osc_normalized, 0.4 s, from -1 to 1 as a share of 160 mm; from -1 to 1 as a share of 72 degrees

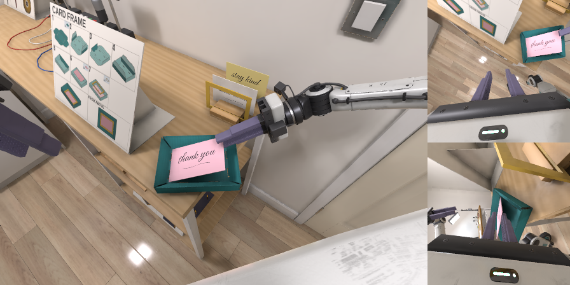R 452 -129 64, 6 92 -38, -8 -37 -93, 16. L 396 200 227, 24 -6 -97, -23 -97 0, 40. Base. Head -16 52. Camera 142 -20 478, 59 -16 -79, -27 -96 0

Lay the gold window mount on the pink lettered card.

[-0.016, -0.033, -0.083, -0.137, 0.044, 0.000, 0.76, 0.000, 0.000, 0.000, 0.000, 0.000, 0.000, 0.37, 0.000, 0.000, 0.000, 0.000, 0.000]
